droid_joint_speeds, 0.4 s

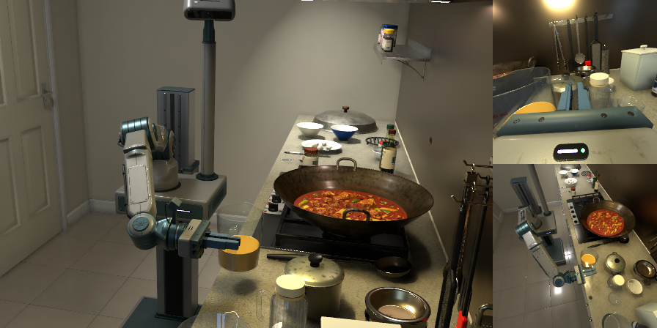R joints -11 66 15 59 88 68 56, 698 433 160, -1 100 -1, 100 1 -3, 10. Torso joints 555. Camera 1737 652 691, -94 -18 -30, -20 98 3

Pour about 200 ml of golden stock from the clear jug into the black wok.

[-0.03, -0.39, 0.06, 0.16, -0.01, -0.13, 0.25, 1.00, 0.000]
